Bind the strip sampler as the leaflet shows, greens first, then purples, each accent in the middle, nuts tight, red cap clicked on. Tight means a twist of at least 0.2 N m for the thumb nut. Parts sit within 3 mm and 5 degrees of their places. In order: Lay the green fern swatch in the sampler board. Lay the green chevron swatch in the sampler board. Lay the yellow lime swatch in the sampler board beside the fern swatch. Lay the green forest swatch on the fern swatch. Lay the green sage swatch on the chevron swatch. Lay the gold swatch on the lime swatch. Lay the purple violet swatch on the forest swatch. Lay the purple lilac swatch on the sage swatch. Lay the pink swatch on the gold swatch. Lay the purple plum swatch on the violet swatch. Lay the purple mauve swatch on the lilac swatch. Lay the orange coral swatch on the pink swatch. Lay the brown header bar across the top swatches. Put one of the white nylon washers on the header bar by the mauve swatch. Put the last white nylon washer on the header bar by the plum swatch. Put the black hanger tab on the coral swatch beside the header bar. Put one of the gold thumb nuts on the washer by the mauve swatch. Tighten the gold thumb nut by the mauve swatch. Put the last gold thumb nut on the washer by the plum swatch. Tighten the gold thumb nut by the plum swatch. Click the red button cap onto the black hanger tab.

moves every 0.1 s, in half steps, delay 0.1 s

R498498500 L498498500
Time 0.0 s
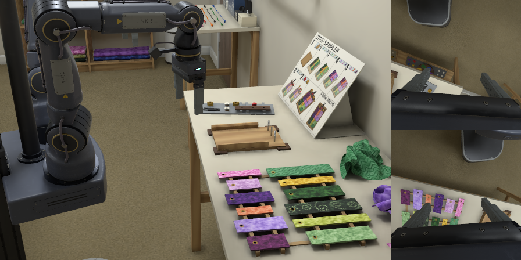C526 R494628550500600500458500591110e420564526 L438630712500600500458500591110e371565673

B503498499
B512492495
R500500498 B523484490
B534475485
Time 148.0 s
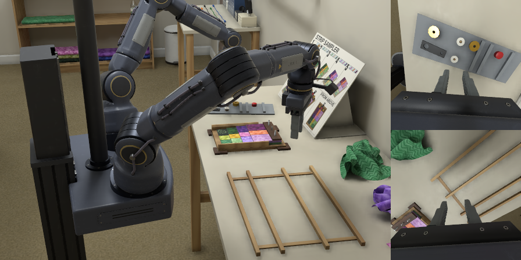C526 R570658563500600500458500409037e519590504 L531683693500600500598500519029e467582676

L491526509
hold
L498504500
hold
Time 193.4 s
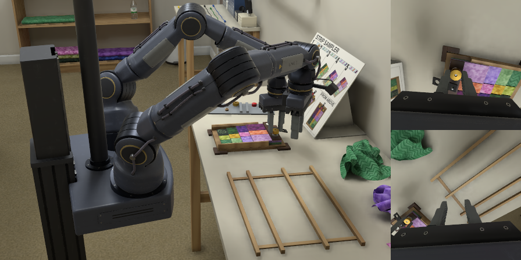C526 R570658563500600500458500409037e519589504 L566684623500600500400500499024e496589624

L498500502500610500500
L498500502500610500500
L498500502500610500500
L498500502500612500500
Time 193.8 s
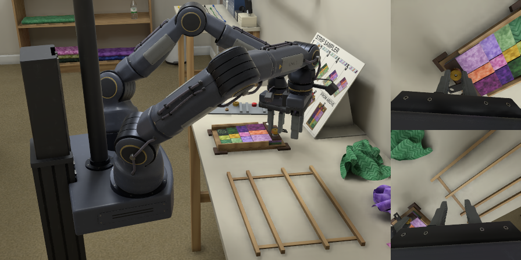C526 R570658563500600500458500409037e519589504 L566684623500600500429500570024e497589631

L498500500500610500500
L498500500500610500500
L498500500500610500500
L498500500500612500500
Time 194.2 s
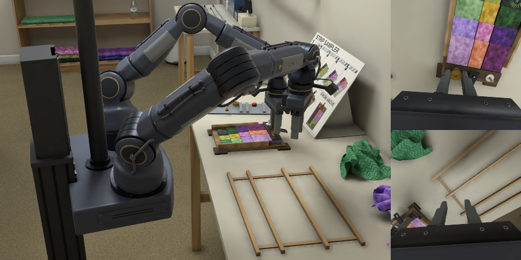C526 R570658563500600500458500409037e519589504 L566684623500600500507500600024e497590637

L498500500500612500500
L498500500500612500500
L498500500500610500500
L498500500498610500500
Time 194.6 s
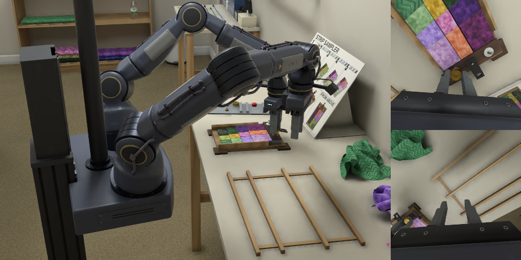C526 R570658563500600500458500409037e519589504 L566684623500600501569500572024e498592643

L498500500498612500500
L498500500500610500500
L498500500500612500500
L498500500500610500500
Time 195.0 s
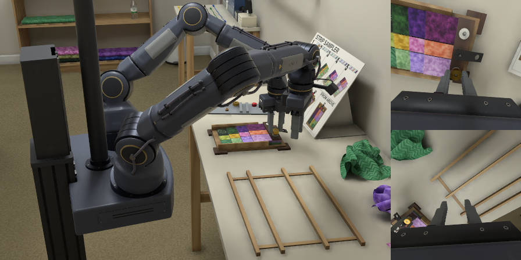C526 R570658563500600500458500409037e519589504 L566684623500600500600500501024e498594649

L498500500500610500500
L498500500500612500500
L498500500500612500500
L498500500500604500500
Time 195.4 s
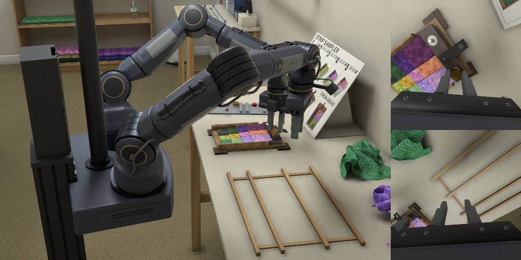C526 R570658563500600500458500409037e519589504 L566684623500600500572500430024e499597654

L498500500500568500500
hold
hold
hold
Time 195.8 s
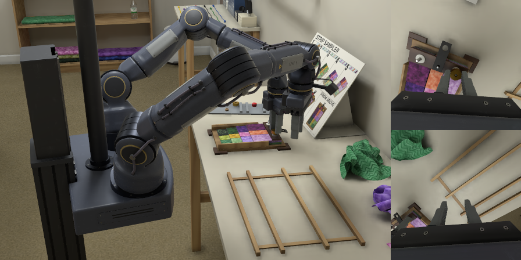C526 R570658563500600500458500409037e519589504 L566684623500600500539500408024e499599655

L498500500500500500515
L498500500500500500508
hold
hold
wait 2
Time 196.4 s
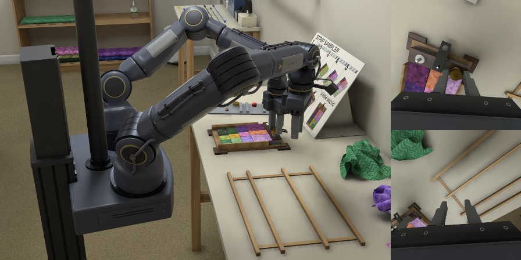C526 R570658563500600500458500409037e519589504 L566684623500600500539500408032e499599655

L498498500500476500500
L498498500500434500500
L498498500500402500500
L498496500500392498500
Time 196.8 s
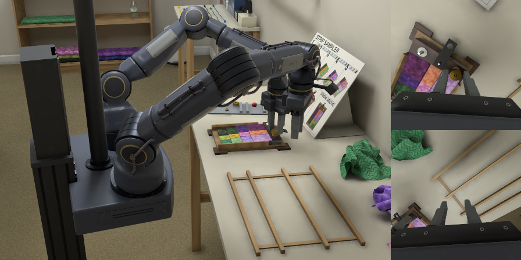C526 R570658563500600500458500409037e519589504 L566684623500600500578501437032e499597653

L498496500500388498500
L496498502500392500500
L498500502498390500500
L498498500500390500500
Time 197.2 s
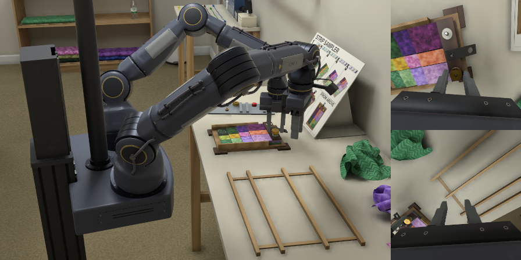C526 R570658563500600500458500409037e519589504 L566684623500600500600500500032e498594648

L498498500500390500500
L498498498500390500500
L498498500500390500500
L498498500500390500500
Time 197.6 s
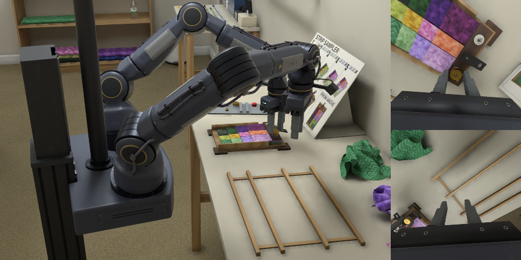C526 R570658563500600500458500409037e519589504 L566684623500600500564500577032e498592642

L498498502500388500500
L496500502500388500500
L496500500500390498500
L498498500500388498500
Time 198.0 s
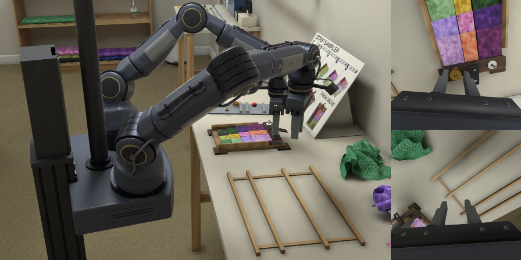C526 R570658563500600500458500409037e519589504 L566684623500600500499500600032e497590636

L498498500500390500500
L498498500500390500500
L496500500500392500500
L498498500500390500500
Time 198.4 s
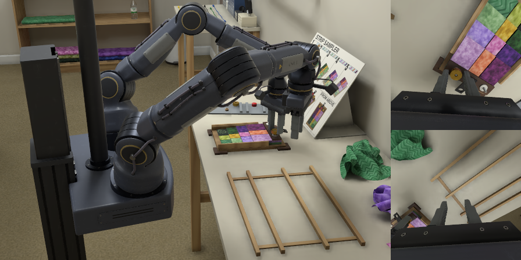C526 R570658563500600500458500409037e519589504 L566684623500600500430500571032e497589630

L498498500498388500500
L498498502500390498500
L496500502500388500500
L498500500500388500500
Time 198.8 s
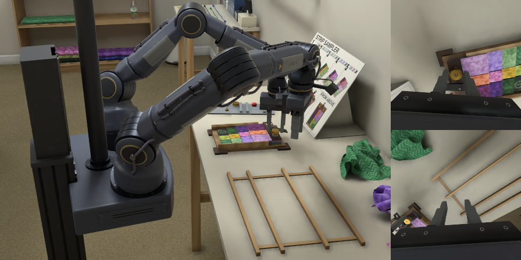C526 R570658563500600500458500409037e519589504 L566684623500600500400500500032e496589623

L498498500500388500500
L498498500500390498500
L496498500500390500500
L496498502500390500500
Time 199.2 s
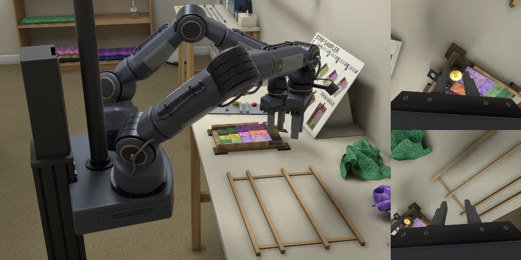C526 R570658563500600500458500409037e519589504 L566684623500600500430500429032e496590616

L498498502500414500500
L498500500500454500500
hold
hold
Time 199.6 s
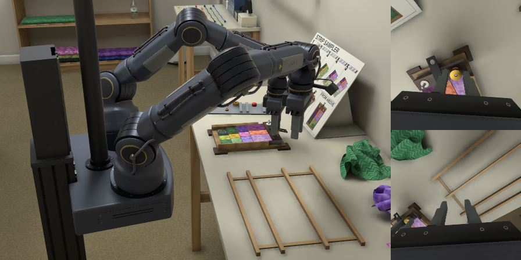C526 R570658563500600500458500409037e519589504 L566684623500600500463500407032e496591613

L498498502500502498487
hold
L498498500500500500500
hold
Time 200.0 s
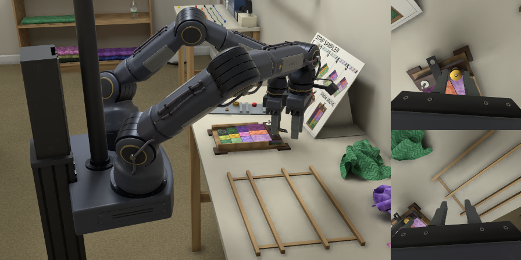C526 R570658563500600500458500409037e519589504 L566684623500600500462500407024e496591613

hold
hold
L498498500500524500500
L498498500500564500500
L498498500500598500500
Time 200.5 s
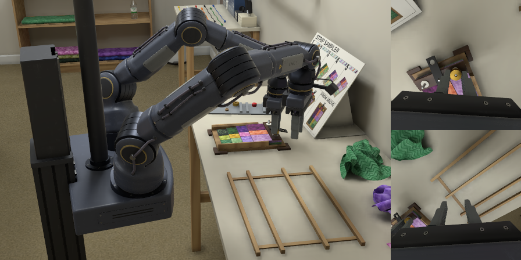C526 R570658563500600500458500409037e519589504 L566684623500600500445500416024e496591614

L498498502500610500500
L498498502500610500500
L498498502498610500500
L498498502498610500500
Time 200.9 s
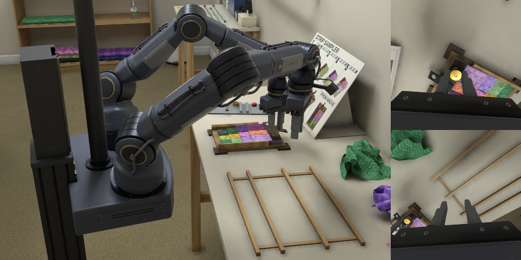C526 R570658563500600500458500409037e519589504 L566684623500600500402500479024e496589621

L498498502500610500500
L498498502500610500500
L498498500500610500500
L498498500500612500500
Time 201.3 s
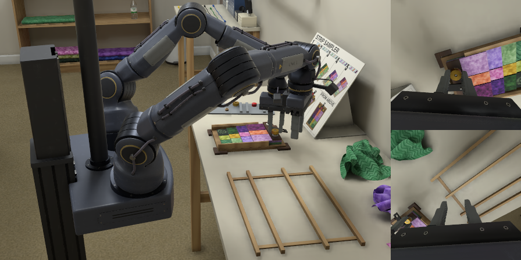C526 R570658563500600500458500409037e519589504 L566684623500600500416500554024e497589628

L498498500500612500500
L498498500500610500500
L498498500500610500500
L498498500500612500500
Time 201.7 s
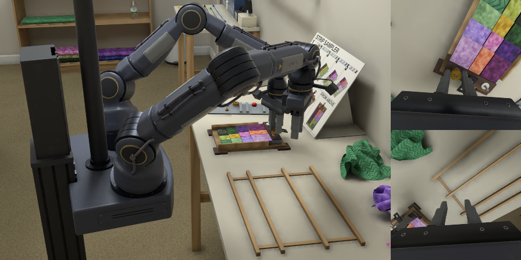C526 R570658563500600500458500409037e519589504 L566684623500600501470500595024e497589635

L498498500500610500500
L498498500500608500500
L498500500500610500500
L498500500500610500500
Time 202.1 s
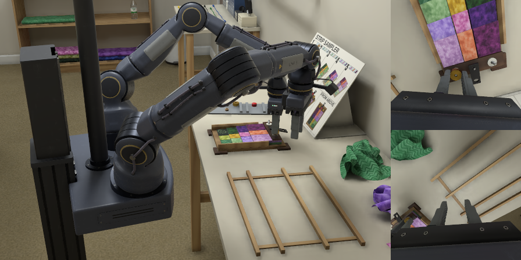C526 R570658563500600500458500409037e519589504 L566684623500600501545499589024e497591641

L498498500500612500500
L498498500500610500500
L498500500500614500500
L498500500500610500500
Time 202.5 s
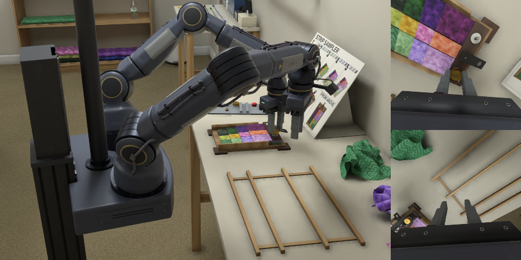C526 R570658563500600500458500409037e519589504 L566684623500600500595499531024e498593647

L498500500500612502500
L498500500500610502500
L498500500500610500500
L498498500500610500500
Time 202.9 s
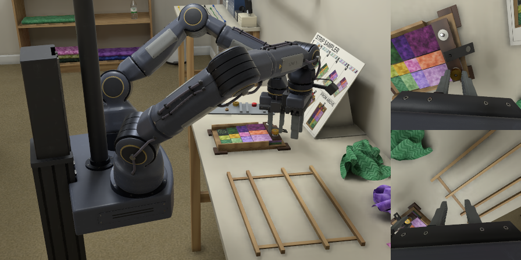C526 R570658563500600500458500409037e519589504 L566684623500600500584500446024e499596652

L498500500500612500500
L498498500498588500500
L498498500498546500500
hold
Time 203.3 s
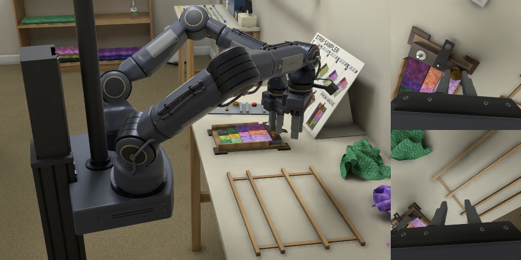C526 R570658563500600500458500409037e519589504 L566684623500600500540500408024e500599656

L498498500500502500500
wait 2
L498498500500500500514
L498498500500500498508
hold
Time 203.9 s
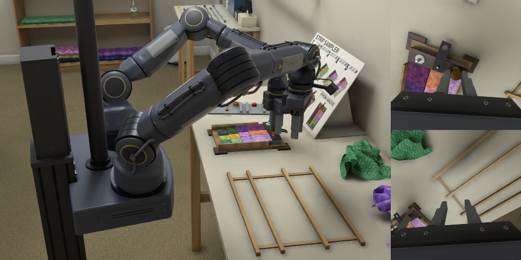C526 R570658563500600500458500409037e519589504 L566684623500600500539500408024e500599656

hold
hold
hold
L496500500500476500500
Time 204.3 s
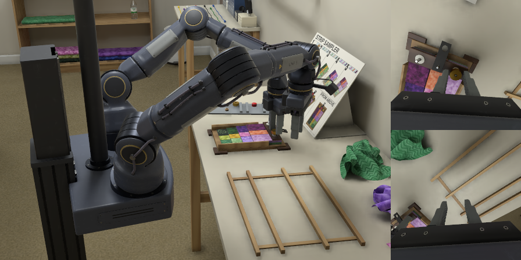C526 R570658563500600500458500409037e519589504 L566684623500600500539500408032e499599656

L496500500500434500500
L498498500500402500500
L498498502500392500500
L498498502500388500500
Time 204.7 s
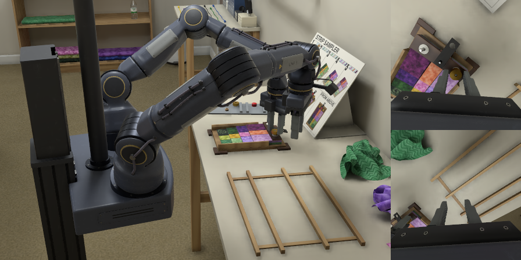C526 R570658563500600500458500409037e519589504 L566684623500600500577500437032e499596652

L498498500500388500500
L498498500500390500500
L498498500500390500500
L498498502500388500500
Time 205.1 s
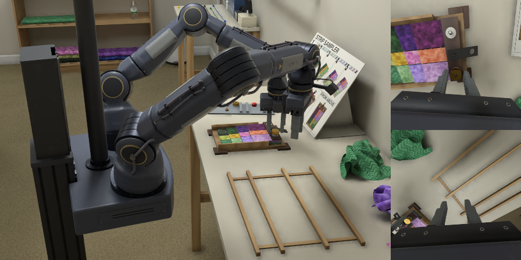C526 R570658563500600500458500409037e519589504 L566684623500600500600500510032e498594647

L498498500500388500500
L498498500500388500500
L498498500500390498500
L498498500500388498500
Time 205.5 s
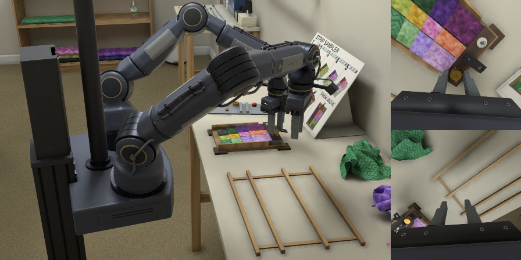C526 R570658563500600500458500409037e519589504 L566684623500600500564500577032e498591641

L496498500500388500500
L496500500500388500500
L498500500500390500500
L498500500498388500500
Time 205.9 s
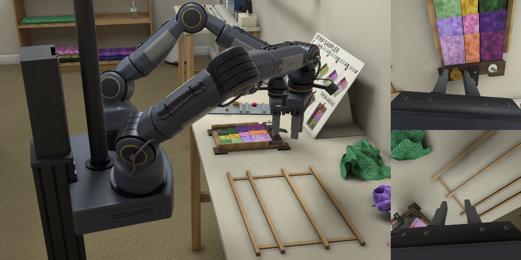C526 R570658563500600500458500409037e519589504 L566684623500600500481500598032e497590635

L498498500498388500500
L498498502500390500500
L498498500500390500500
L498498500500390500500
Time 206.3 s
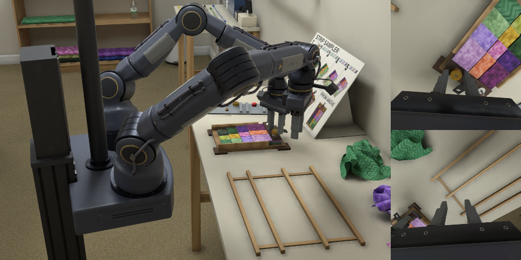C526 R570658563500600500458500409037e519589504 L566684623500600500416500555032e497589628

L496498502500390500500
L496498502500390500500
L498500500500390500500
L498500500500390500500
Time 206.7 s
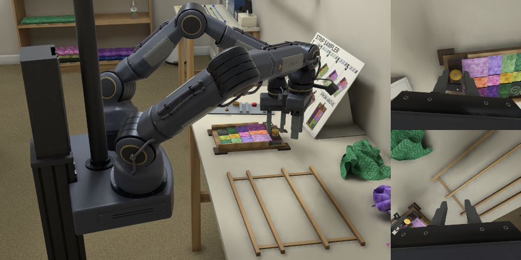C526 R570658563500600500458500409037e519589504 L566684623500600500401500490032e496589622

L498498500500390500500
L496498500500388500500
L498498502502390500500
L498498502502412500500
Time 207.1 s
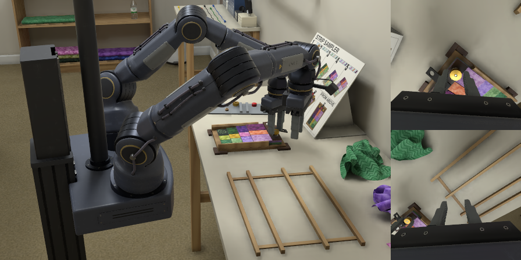C526 R570658563500600500458500409037e519589504 L566684623500600500445500417032e496591614

L498498500500454498500
hold
hold
L498500500500502500482
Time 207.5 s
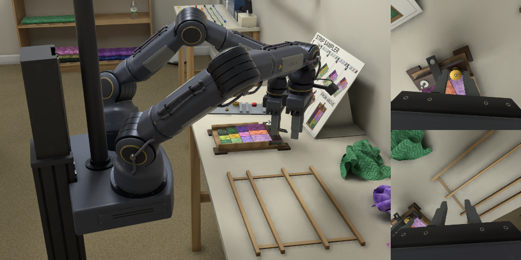C526 R570658563500600500458500409037e519589504 L566684623500600500463500407032e496591613

hold
hold
hold
hold
